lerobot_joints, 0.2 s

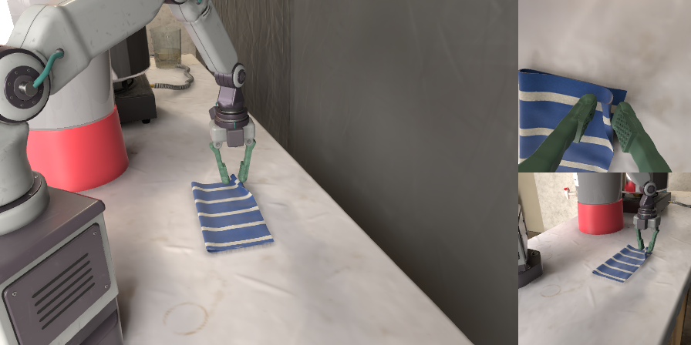R joints 5 70 75 1 35 -43, 496 -39 29, 0 1 -100, 61 -79 -1, 19. Camera -283 -474 502, 80 38 -47, 43 -90 -1
{"j1.pos": 4.6, "j2.pos": 69.8, "j3.pos": 75.4, "j4.pos": 0.6, "j5.pos": 35.0, "j6.pos": -42.6, "grip.pos": 19}

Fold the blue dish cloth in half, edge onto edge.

{"j1.pos": 3.5, "j2.pos": 65.9, "j3.pos": 80.7, "j4.pos": -0.3, "j5.pos": 33.0, "j6.pos": -40.7, "grip.pos": 13}
